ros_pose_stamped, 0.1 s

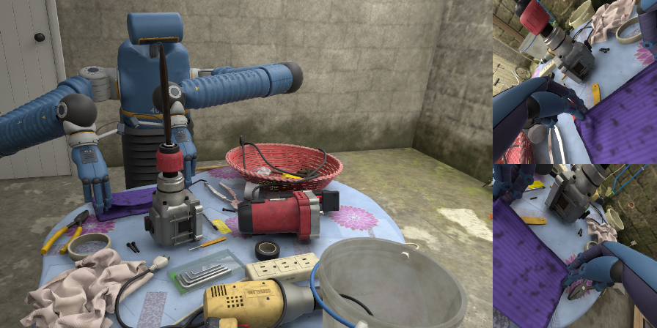R 906 -186 757, -10 -2 -99, 96 24 -10, 0, tips 14 33 144, 23 45 143, 6 45 143, -9 36 58. L 882 5 781, -3 -1 -100, -97 -24 3, 0, tips 14 -40 143, 26 -44 143, 5 -45 142, -9 -36 57. Camera 1753 -86 1203, -88 28 -38, 28 96 4
right_pose: {position: {x: 0.9058, y: -0.1863, z: 0.7574}, orientation: {x: -0.614, y: -0.788, z: 0.038, w: 0.035}}
right_gripper: {position: 0.0000}
right_thumb: {thumb_x: 0.0144, thumb_y: 0.0333, thumb_z: 0.1438}
right_index: {index_x: 0.0232, index_y: 0.0454, index_z: 0.1431}
right_middle: {middle_x: 0.0057, middle_y: 0.0448, middle_z: 0.1428}
right_ring: {ring_x: -0.0088, ring_y: 0.0363, ring_z: 0.0580}
left_pose: {position: {x: 0.8821, y: 0.0051, z: 0.7814}, orientation: {x: 0.788, y: -0.616, z: -0.011, w: 0.012}}
left_gripper: {position: 0.0000}
left_thumb: {thumb_x: 0.0136, thumb_y: -0.0398, thumb_z: 0.1427}
left_index: {index_x: 0.0256, index_y: -0.0437, index_z: 0.1429}
left_middle: {middle_x: 0.0054, middle_y: -0.0450, middle_z: 0.1421}
left_ring: {ring_x: -0.0088, ring_y: -0.0361, ring_z: 0.0572}

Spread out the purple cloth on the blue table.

right_pose: {position: {x: 0.9064, y: -0.1861, z: 0.7554}, orientation: {x: -0.614, y: -0.788, z: 0.038, w: 0.034}}
right_gripper: {position: 0.0005}
right_thumb: {thumb_x: 0.0164, thumb_y: 0.0552, thumb_z: 0.1413}
right_index: {index_x: 0.0205, index_y: 0.0349, index_z: 0.1382}
right_middle: {middle_x: 0.0054, middle_y: 0.0348, middle_z: 0.1370}
right_ring: {ring_x: -0.0088, ring_y: 0.0364, ring_z: 0.0580}
left_pose: {position: {x: 0.8830, y: 0.0052, z: 0.7796}, orientation: {x: 0.788, y: -0.616, z: -0.010, w: 0.011}}
left_thumb: {thumb_x: 0.0164, thumb_y: -0.0607, thumb_z: 0.1389}
left_index: {index_x: 0.0205, index_y: -0.0325, index_z: 0.1373}
left_middle: {middle_x: 0.0052, middle_y: -0.0348, middle_z: 0.1369}
left_ring: {ring_x: -0.0088, ring_y: -0.0361, ring_z: 0.0571}
